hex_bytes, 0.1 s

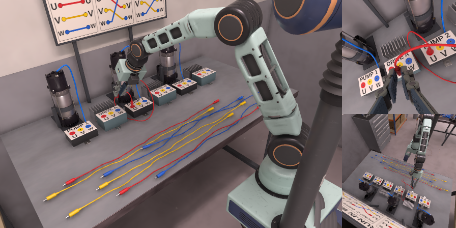R -237 532 954, -47 80 38, 82 24 51, 11. Base. Camera 715, -2 56 83, 100 4 0

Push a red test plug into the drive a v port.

8247B68CE7F585B6CCFFF800800800
